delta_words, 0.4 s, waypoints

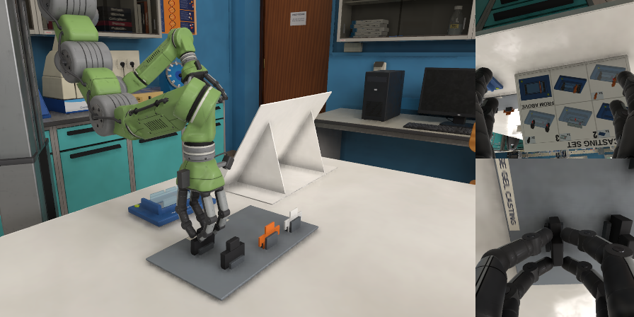R -72 343 682, 1 100 0, 77 -1 -64, 8, tips 18 -9 147, 18 14 147, -18 14 147, -18 -9 147. L -117 168 1349, 37 85 -38, 78 -7 62, 126, tips 18 74 147, 18 -74 147, -18 -74 147, -18 74 147. Base. Camera 1297, 0 28 96, 100 0 0

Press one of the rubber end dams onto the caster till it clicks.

R right 0 close 8t500522488i500468482m500468482r500530481 L right 0 B500500500
